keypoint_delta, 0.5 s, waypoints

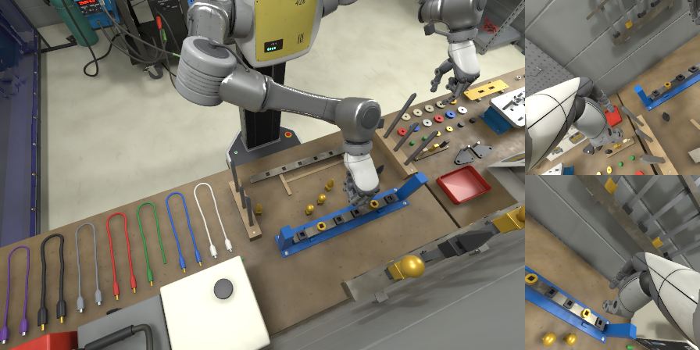R 243 657 290, -13 99 -5, 38 0 -93, 14, tips 15 30 134, 17 73 135, 7 46 80, -11 43 71. L 538 580 588, 0 100 0, -38 0 93, 22, tips 14 -24 134, 16 -77 135, 7 -47 80, -11 -44 71. Base. Camera 1727, 0 88 47, 100 0 0

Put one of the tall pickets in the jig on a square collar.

R340419442544503523547503514t500498500i500500500m500500501r500500501 L500500500501500496498500504t500500500i500500500m500500500r500500499 B500500500
